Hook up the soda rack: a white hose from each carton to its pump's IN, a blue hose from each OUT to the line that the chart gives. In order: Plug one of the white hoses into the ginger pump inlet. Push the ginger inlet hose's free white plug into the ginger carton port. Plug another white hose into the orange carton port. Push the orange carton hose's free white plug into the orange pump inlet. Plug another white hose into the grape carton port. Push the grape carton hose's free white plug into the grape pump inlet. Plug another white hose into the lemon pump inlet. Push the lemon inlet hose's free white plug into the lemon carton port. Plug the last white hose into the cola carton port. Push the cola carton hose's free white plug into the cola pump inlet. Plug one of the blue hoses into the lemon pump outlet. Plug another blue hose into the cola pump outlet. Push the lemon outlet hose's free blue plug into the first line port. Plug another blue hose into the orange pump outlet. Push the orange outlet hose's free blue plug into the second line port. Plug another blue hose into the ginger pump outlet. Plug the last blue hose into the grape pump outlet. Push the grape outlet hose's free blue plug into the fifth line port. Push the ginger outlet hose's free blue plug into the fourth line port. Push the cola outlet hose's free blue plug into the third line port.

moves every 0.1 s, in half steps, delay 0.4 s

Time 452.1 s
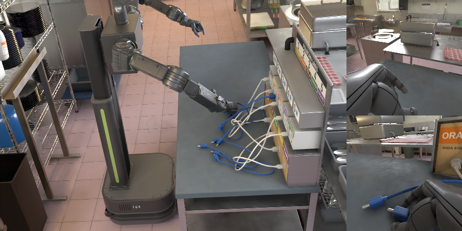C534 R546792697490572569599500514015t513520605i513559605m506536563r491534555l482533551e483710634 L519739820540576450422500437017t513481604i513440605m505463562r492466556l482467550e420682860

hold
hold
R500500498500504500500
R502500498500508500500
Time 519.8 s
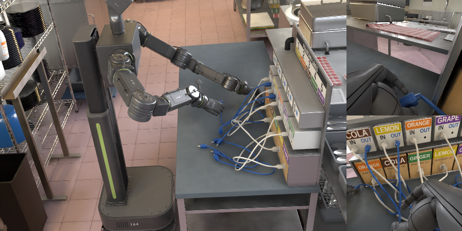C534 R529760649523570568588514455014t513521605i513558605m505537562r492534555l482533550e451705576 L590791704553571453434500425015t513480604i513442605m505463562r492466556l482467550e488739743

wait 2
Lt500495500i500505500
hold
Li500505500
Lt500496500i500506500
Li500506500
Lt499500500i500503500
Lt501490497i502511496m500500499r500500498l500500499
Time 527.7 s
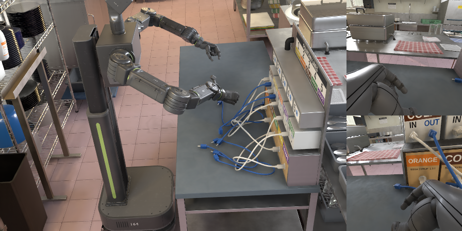C534 R551774692516569570597502477014t513521605i513558605m505537562r492534555l482533550e483719605 L534753767528574438408501460017t513481604i513440605m505463562r492467555l482467550e442707826

R514530531500498498500 L455456549496478498500e435454495
R507522523e510514533 L466468536496484498500
R502512514 L478480521498490498500
hold
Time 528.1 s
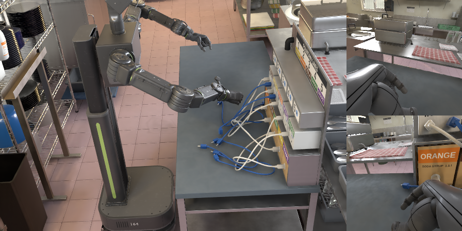C534 R557780699514569571598500480014t513521605i513558605m505537562r492534555l482533550e487723614 L525743780539571441417500445017t513481604i513440605m506463562r492467556l482467550e427694829

hold
hold
hold
hold
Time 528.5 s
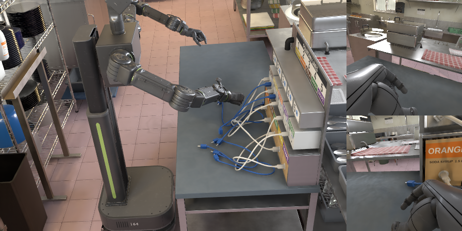C534 R558784703514569571598500481014t513521605i513558605m505537562r492534555l482533550e488726620 L520738786545569444422500438017t513481604i513440605m506463562r492467556l482467550e417687828

hold
R498498496 L499498494
hold
hold
R498498496
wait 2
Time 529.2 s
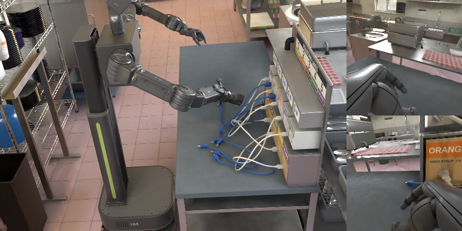C534 R558784703514569571598500480014t513521605i513558605m505537562r492534555l482533550e488726620 L520738786545569444422500437017t513481604i513440605m506463562r492467556l482467550e417687828

hold
R502496496496504496500
R507494493489506493500
R513492490481510490500
R518488486476514487500
R522488483472518485500
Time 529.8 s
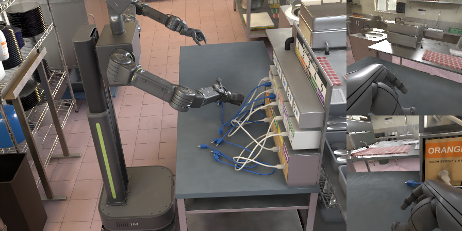C534 R558784703514569571598500480014t513521605i513558605m505537562r492534555l482533550e488726620 L520738785545569444422500437017t513481604i513440605m506463562r492467556l482467550e417687828

R526488481470518483500t500501500
R526488481468518484500
R526486481468518482500e514488531
R526486481468520482500i500499500
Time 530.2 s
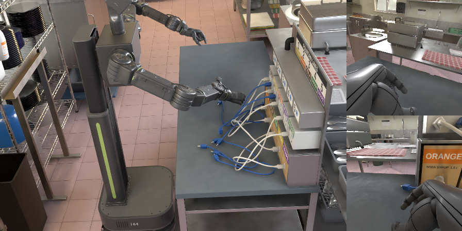C534 R561783701522575562597492475014t513521605i513558605m505537562r492534555l482533550e489726621 L520738785545569444422500437017t513481604i513440605m506463562r492467556l482467550e417687828

R528486483470518481500
R528490483470520481500t500505499i500496499m500500499l500500499
R526490483470518481500t499500500i500499500m499500500l501500500
R526490483468520484500
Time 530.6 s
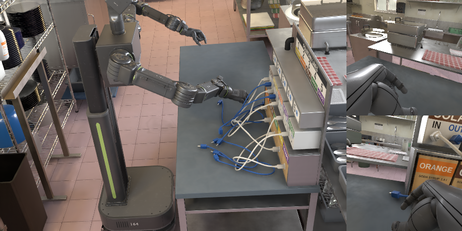C534 R566781698535582546592479469013t513522605i513558605m505537562r492534555l482533550e491725625 L520738785545569444422500437017t513481604i513440605m506463562r492467556l482467550e417687828

R526490483468518484500t500499500i500502500m500500501
R524490485470518483500t500499500i499500500
R522490483474516485500e507498543
R516492486479512488500
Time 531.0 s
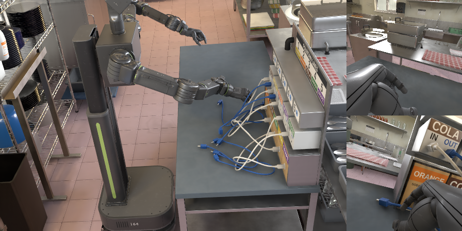C534 R571780695547584528586464464010t513524604i513556605m505536562r492534555l482533550e492724630 L520738785545569444422500437017t513481604i513440605m506463562r492467556l482467550e417687828

R513494488485510492500
R507496493
R504496496496504496500
hold
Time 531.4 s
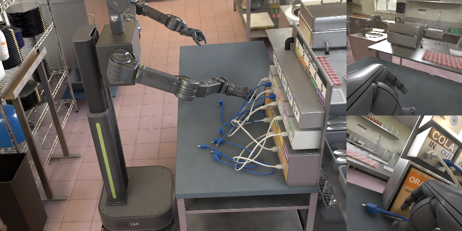C534 R576779691556582508579450463012t512522604i512557605m505536563r492534555l483533550e494724638 L520738785545569444422500437017t513481604i513440605m506463562r492467556l482467550e417687828

R498498498
hold
hold
R500500498
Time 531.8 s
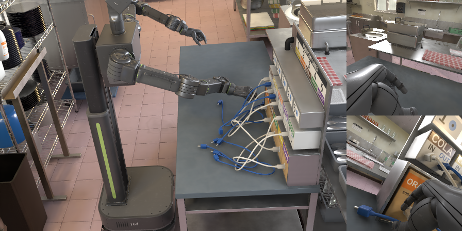C534 R577778691558581503577447463012t512522604i512557605m505536563r492534555l483533550e494724640 L520738785545569444422500437017t513481604i513440605m506463562r492467556l482467550e417687828

R504502498
R508506497
R510508497
R510508497
R510508497
R508508497
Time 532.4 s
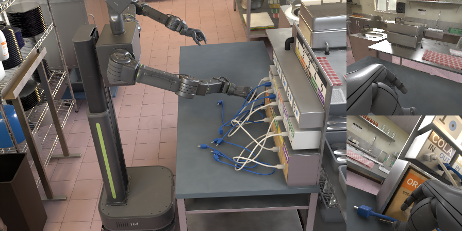C534 R577778691558581503576447463012t512522604i512557605m505536563r492534555l483533550e494724641 L520738785545569444422500437017t513481604i513440605m506463562r492467556l482467550e417687828

R508508497
R508508497
R510510497
R510510497
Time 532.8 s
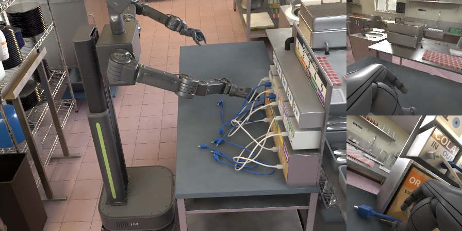C534 R579780690558581503576447463012t512522604i512557605m505536563r492534555l483533550e494725643 L520738785545569444422500437017t513481604i513440605m506463562r492467556l482467550e417687828

R510510497
R508510497
R508510497
R508510497
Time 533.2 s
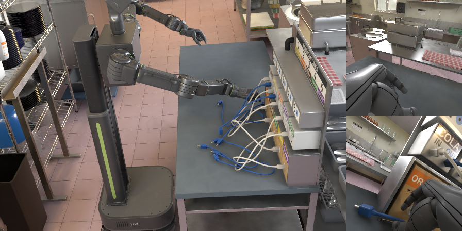C534 R581782690558581503576447463012t512522604i512557605m505536563r492534555l483533550e494726644 L520738785545569444422500437017t513481604i513440605m506463562r492467556l482467550e417687828

R508510497
R508510497
R507510495
R507510495
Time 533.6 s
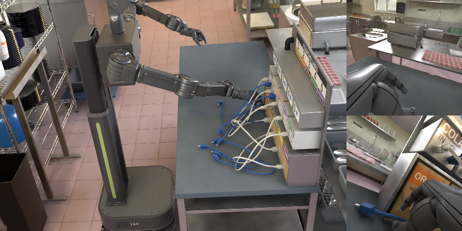C534 R583784690558581503576447463012t512522604i512557605m505536563r492534555l483533550e493727647 L520738785545569444422500437017t513481604i513440605m506463562r492467556l482467550e417687828

R505510495
hold
hold
hold
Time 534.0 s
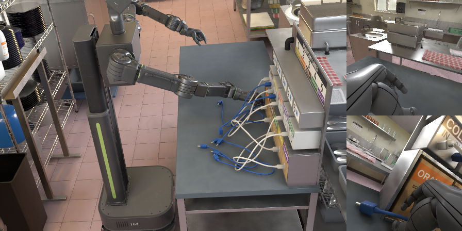C534 R584786690558581503576447463012t512522604i512557605m505536563r492534555l483533550e492729649 L520738785545569444422500437017t513481604i513440605m506463562r492467556l482467550e417687828

hold
R500500498
R502502498t501505499i501496499m500500499l500500499
R504502498t500502500i500498500l499500500
R504502496t500503500i500497500
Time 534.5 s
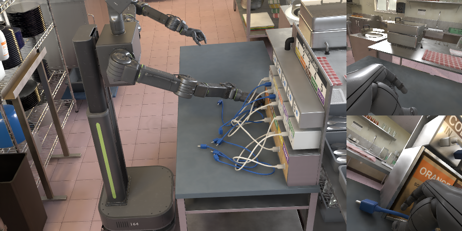C534 R585787690558581503576447463012t512522604i512557605m505536563r492534555l483533550e492730651 L520738785545569444422500437017t513481604i513440605m506463562r492467556l482467550e417687828

Rt500508498i501492498m500500498r500500498l500500499
Rt500499500i500499500m500500501r500500501l501500500
Rt501505499i501495499m499500500r500500499l501500499
Rt500498501i500503501m500500501r500500501l500500501
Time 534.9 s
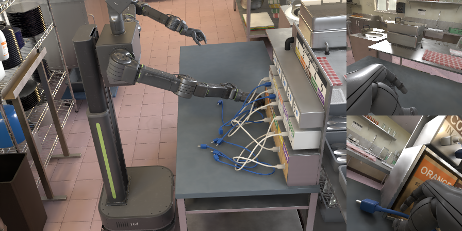C534 R586787690558581503576447463008t513525604i513555605m505536562r492534555l482533550e492730652 L520738785545569444422500437017t513481604i513440605m506463562r492467556l482467550e417687828

Rt500501501i500499501
Rt500501501i500499501
Rt500503501i500497501
Rt500504500i500495500
Rt499505500i500495500
Rt500505500i501494500
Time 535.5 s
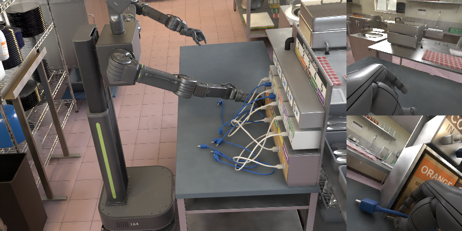C534 R586788689558581503576447463003t513528604i513551605m505536562r492534555l482533550e492730652 L520738785545569444422500437017t513481604i513440605m506463562r492467556l482467550e417687828

Rt500505500i501494499
Rt500507499i501493498
Rt500507499i501496499
Rt501511496i502489496r500500499l500500499
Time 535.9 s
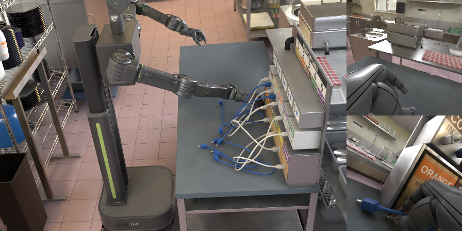C534 R586788689558581503576447463000t513532605i513546606m505536562r492534556l482533550e492730652 L520738785545569444422500437017t513481604i513440605m506463562r492467556l482467550e417687828

Rt502517493i504481492m500500498r500500497l501500498
Rt502521491i504477490m500500497
Rl501500498
R498498498m500500497r500500498l500500498
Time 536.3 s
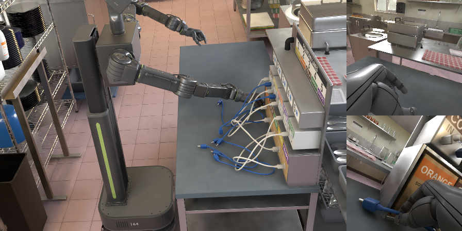C534 R586788689558581503576447463000t512533606i514546606m505536562r492534556l482533550e492730652 L520738785545569444422500437017t513481604i513440605m506463562r492467556l482467550e417687828

R496498498r500500498
R486496502m500500497r500500498l500500498
R474496505r500500498
R457496511502496504500m500500497r500500498l500501498e506490463
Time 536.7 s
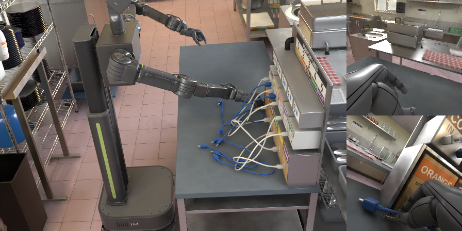C534 R586788689558581503576447463000t513535605i514545606m505536559r492534553l483533548e492730652 L520738785545569444422500437017t513481604i513440605m506463562r492467556l482467550e417687828

R446496516507492507500r500500498
R438496519512488513500m500500498r500501498l500501498
R438496521516484518500m500501498
R440496521521482522500
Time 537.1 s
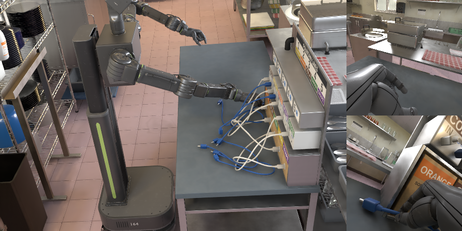C534 R584788690558581503576447463000t513535605i514545606m505536556r492533550l482533546e492730649 L520738785545569444422500437017t513481604i513440605m506463562r492467556l482467550e417687828

R444496521523480524500m500501499r500501499l500501499e501482443
R446498520525478525500
R448500520525478525500
R448504520525478527500r499501499
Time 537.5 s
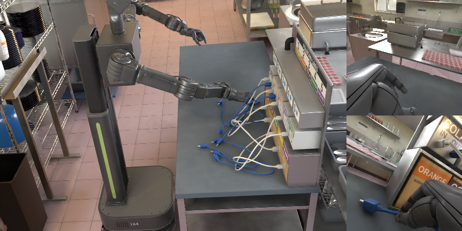C534 R576787693553584510581453465000t513535605i514545606m505537553r492534548l482534544e493728642 L520738785545569444422500437017t513481604i513440605m506463562r492467556l482467550e417687828

R446508518525480527500
R446512516525482527500
R446516516525484527500e492496467
R447516512525486525500
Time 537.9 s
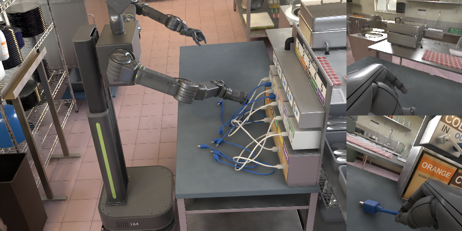C534 R567787697540588526590468469000t513535605i514545606m505538552r492535547l482535543e492726633 L520738785545569444422500437017t513481604i513440605m506463562r492467556l482467550e417687828

R453516508523488524500
R460514505516490518500
R468512504512494513500
hold
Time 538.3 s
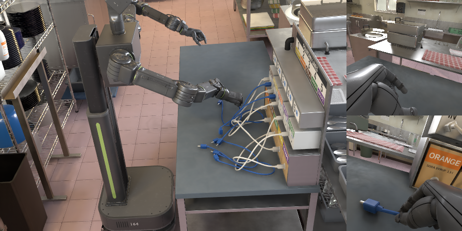C534 R558789701524588541596485475000t513535605i514545606m505538552r491536547l482535543e491725627 L520738785545569444422500437017t513481604i513440605m506463562r492467556l482467550e417687828

hold
hold
hold
hold
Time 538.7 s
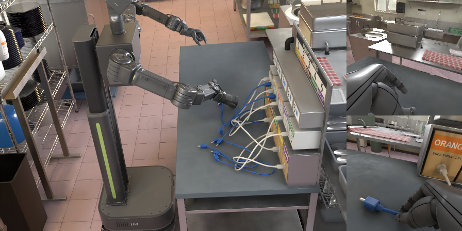C534 R551792702512585551598498480000t513535605i514545606m505538552r491536547l482535543e490726623 L520738785545569444422500437017t513481604i513440605m506463562r492467556l482467550e417687828

R494502501500504500500t501518493i503481492m500500501r500500501
R491504505502506500500t500511496i502488496m500499504r501498502l500500501
R491504513502506500500t500497499i500502499m500498507r500499505l500499504
R494502519t499499499i499501499m500500505r500499507l501498504
R501502528502502498500t499494499i499507499m500500505r500500507l500499504
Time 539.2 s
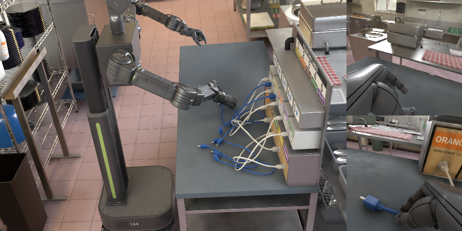C534 R550792703511585552598500480000t513535605i514545606m505538552r491536547l482535543e490726623 L520738785545569444422500437017t513481604i513440605m506463562r492467556l482467550e417687828

R506500536504502498500t499500499i499503499m500500504r500500505
R511502539510500497500t499495499i499509497r500500504e504510534
R514500537514500496500t499488500i499511500l500500501
R514500533520500496500t500485500i499510501r500500501l501499502
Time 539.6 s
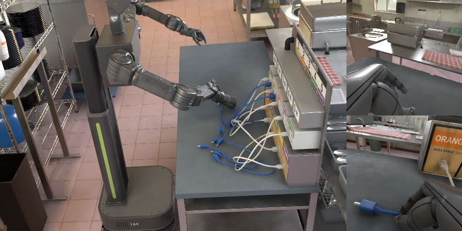C534 R550792704512584552597500478000t513531605i514545606m505536558r491534552l482534546e489727624 L520738785545569444422500437017t513481604i513440605m506463562r492467556l482467550e417687828

R513500527521500493500t500486500
R508502521523500493500t500491500r500500499
R506502515523500493500t500499500
R501502510518500496500t500504501r500500499
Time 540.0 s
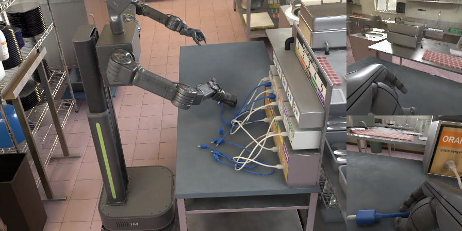C534 R551793710513582555597500477005t512527603i513553604m506536562r492534558l481534548e490729629 L520738785545569444422500437017t513481604i513440605m506463562r492467556l482467550e417687828

Rt500503500i500497499r500500498
R498500500t501511499i502489498m500500498r500500497l500500499
Rt501518496i502482495m500500497l500500498
Rt501517496i502484495r500500497l501500498
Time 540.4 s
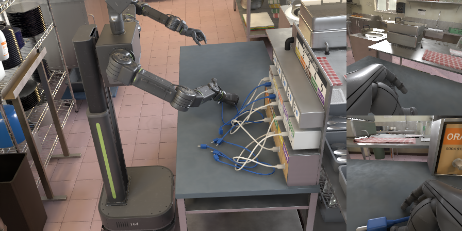C534 R553793714515575565597500478021t512514604i513558605m506536562r492534557l482533550e488733631 L520738785545569444422500437017t513481604i513440605m506463562r492467556l482467550e417687828

Rt499495501i498511502m500500502r500500501l500500501
Rt498490502i498516503m500500502
Rt499489503i499517503l500500502
Rt500495501i500505501m500500501l500500502
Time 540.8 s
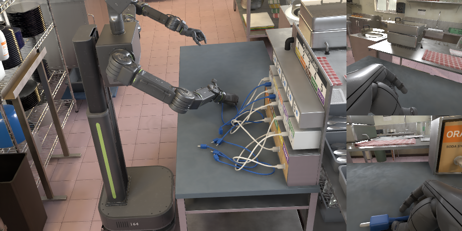C534 R553793715516572568597500477005t513525603i514548603m506536561r492534555l482533549e487735631 L520738785545569444422500437017t513481604i513440605m506463562r492467556l482467550e417687828

hold
Rt499499500i500498500
R498500500498496500500i500498500
R498498502496492500500r500499500
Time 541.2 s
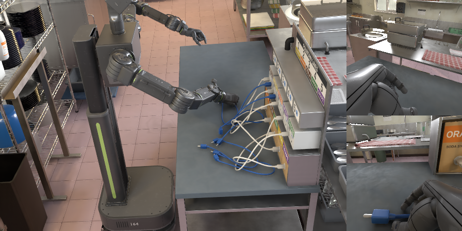C534 R553793715516572568597500477014t513521604i513559605m506536562r492534556l482533550e487735630 L520738785545569444422500437017t513481604i513440605m506463562r492467556l482467550e417687828

R501498506490482501500t499500500l501501500
R501496508486474500500
R499496510482468500500t498500500l501500499
R499496510482466500500r500500499
R497496512482468500500
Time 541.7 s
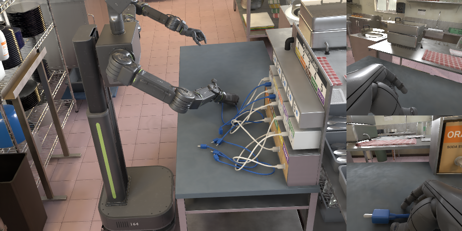C534 R553793715515572568598500479016t513519605i513559606m506536563r492534556l482533551e487735631 L520738785545569444422500437017t513481604i513440605m506463562r492467556l482467550e417687828

R499496512484470502500e530438537
R498496516488476501500
R498496516492482501500
R498496518498488500500
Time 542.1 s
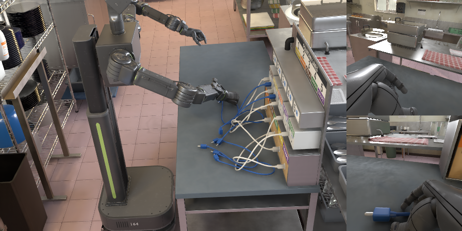C534 R553792717505578563600499494015t513520604i513559606m506536563r492533556l483533550e491728633 L520738785545569444422500437017t513481604i513440605m506463562r492467556l482467550e417687828

R498498516506494501500
R498500514516498502500t500499500
R497502508520500502500t501500500
R498500504522500501500l500501500
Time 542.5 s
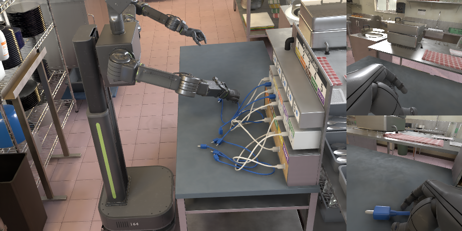C534 R553792719495582557600500509015t512520605i513559606m506536563r492533555l483533550e495720638 L520738785545569444422500437017t513481604i513440605m506463562r492467556l482467550e417687828

R498500500520500502500
hold
hold
hold
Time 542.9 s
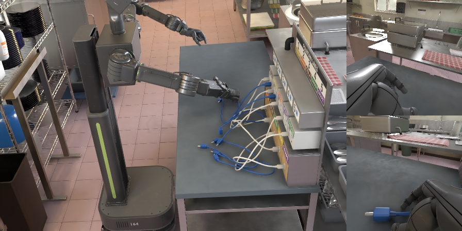C534 R553792722493579561599500511016t512519605i513559606m506536563r492533555l483533550e495722639 L520738785545569444422500437017t513481604i513440605m506463562r492467556l482467550e417687828

R498500498502500500500
Rl500499500
hold
hold
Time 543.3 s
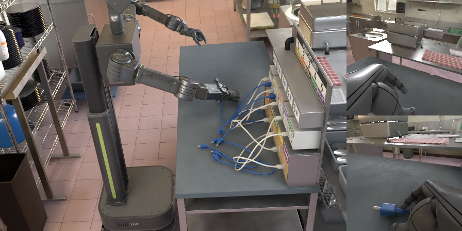C534 R553792722493573568599500511016t512519605i513559606m506536563r492533555l482534550e493725637 L520738785545569444422500437017t513481604i513440605m506463562r492467556l482467550e417687828

R498498500494498499500
R496498502488496497500
R496496504477492497500l501500500
R496496504469492496500
